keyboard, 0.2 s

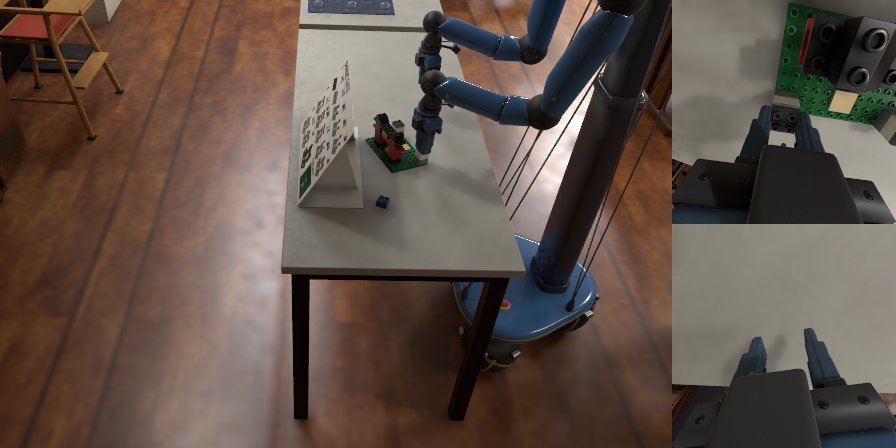R 351 1105 1941, 0 100 0, -26 0 96, 46. L 314 1139 1615, 0 100 0, -40 0 92, 31. Base. Camera 1203, 2 67 74, 100 -4 0

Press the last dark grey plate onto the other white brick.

L> x31
